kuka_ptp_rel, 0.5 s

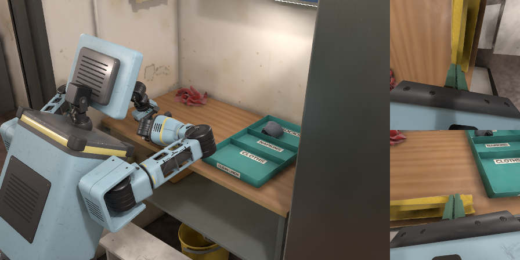R joints 131 13 -103 107 -136 89 92, 585 -14 66, 80 -8 -59, 3 -98 17, 2. L joints 125 37 -85 99 -101 85 -39, 591 160 71, 34 -5 -94, -92 18 -34, 2. Torso joints 366. Base. Camera -555 -1113 969, 66 58 -47, 66 -75 0

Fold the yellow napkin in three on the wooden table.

R: PTP_REL {A1 -1.59, A2 -3.23, A3 -7.62, A4 4.19, A5 -11.50, A6 5.50, A7 6.69}
R: GRIP(1.0)
L: PTP_REL {A1 -0.72, A2 1.06, A3 -4.50, A4 8.82, A5 -10.01, A6 -0.90, A7 -2.93}
L: GRIP(1.4)
SET_torso({t1 2.9})
